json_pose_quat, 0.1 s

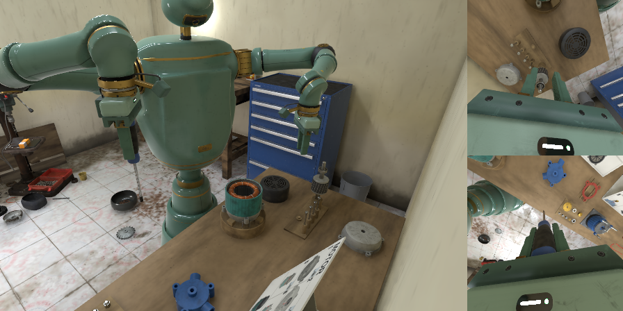R 424 -332 413, 0 1 -100, 87 -49 0, 29. L 435 212 270, 0 0 -100, -86 50 0, 30. Base. Camera 971 -456 676, -72 52 -47, 58 82 1
{"right": {"position": [0.424, -0.332, 0.413], "rotation": [0.001, -0.864, -0.503, -0.002], "gripper": 0.029}, "left": {"position": [0.435, 0.212, 0.270], "rotation": [0.001, 0.499, -0.867, 0.000], "gripper": 0.030}, "base": [0.000, 0.000, 0.000]}

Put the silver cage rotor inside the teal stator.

{"right": {"position": [0.425, -0.332, 0.413], "gripper": 0.019}, "left": {"position": [0.457, 0.253, 0.269], "rotation": [0.002, 0.464, -0.886, 0.000]}}
